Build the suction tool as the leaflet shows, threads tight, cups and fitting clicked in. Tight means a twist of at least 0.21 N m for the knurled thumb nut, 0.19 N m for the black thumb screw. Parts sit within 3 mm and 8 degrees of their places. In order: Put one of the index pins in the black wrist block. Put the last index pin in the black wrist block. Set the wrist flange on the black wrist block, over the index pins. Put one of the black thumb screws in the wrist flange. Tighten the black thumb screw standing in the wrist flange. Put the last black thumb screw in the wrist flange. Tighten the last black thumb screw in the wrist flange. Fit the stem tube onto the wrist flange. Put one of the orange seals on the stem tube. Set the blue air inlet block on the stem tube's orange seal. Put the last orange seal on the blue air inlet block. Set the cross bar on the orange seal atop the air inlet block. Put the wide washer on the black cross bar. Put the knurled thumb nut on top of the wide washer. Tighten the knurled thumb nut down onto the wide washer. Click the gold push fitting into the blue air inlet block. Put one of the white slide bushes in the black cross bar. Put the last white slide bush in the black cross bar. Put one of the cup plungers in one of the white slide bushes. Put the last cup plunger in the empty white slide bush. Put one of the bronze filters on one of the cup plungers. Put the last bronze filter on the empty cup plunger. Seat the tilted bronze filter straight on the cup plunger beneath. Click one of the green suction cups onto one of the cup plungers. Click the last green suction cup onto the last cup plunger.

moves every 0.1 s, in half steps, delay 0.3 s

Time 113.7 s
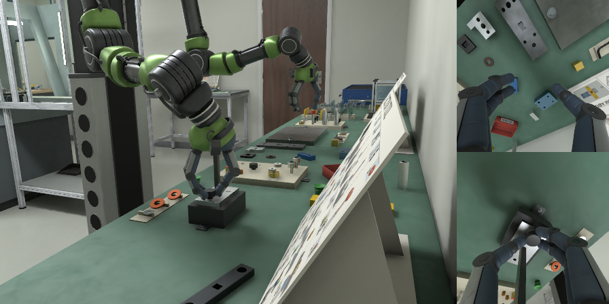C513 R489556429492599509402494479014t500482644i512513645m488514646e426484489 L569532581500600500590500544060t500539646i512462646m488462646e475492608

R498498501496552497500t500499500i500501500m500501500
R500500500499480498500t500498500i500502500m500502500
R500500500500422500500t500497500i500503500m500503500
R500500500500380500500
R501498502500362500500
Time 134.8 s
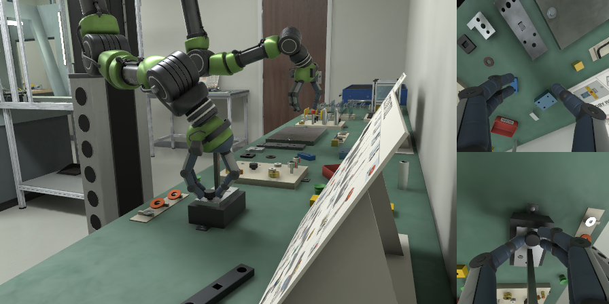C513 R489556428493599511401493508021t500479643i512516645m488518645e423486493 L569532581500600500590500544060t500539646i512462646m488462646e475492608

R499498503i500496500m500496500
R498498501500500500500i500496500m500495500
R497498499500542500500t500503499i500497499m500497499
R497500499500586500500t500514496i500490496m500490496
R497500499500620500500t500524490i500482491m500482491
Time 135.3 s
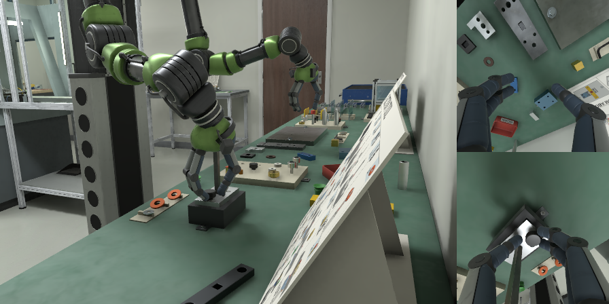C513 R490556428490599506411494455024t500474645i512515647m488516647e429482485 L569532581500600500590500544060t500539646i512462646m488462646e475492608

R496498502499638498500t500528486i500478488m500476488
R496496502499646498500i500481490
R496496502496640497500t500526487i500481491m500475488
R499496503496604497500
Ri500484492m500474487
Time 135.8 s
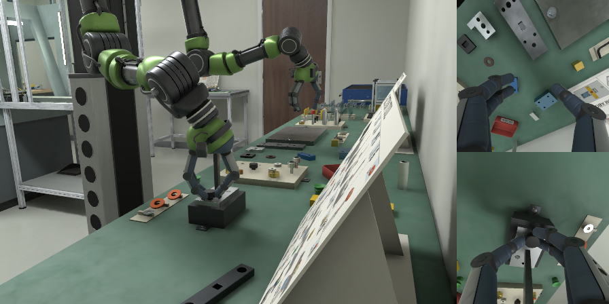C513 R489557428495599512402493516012t500481643i512508644m488514646e424486491 L569532581500600500590500544060t500539646i512462646m488462646e475492608

R505496504498528496500i500488494m500472486
hold
Rt500526488i500489495m500470485
hold
hold
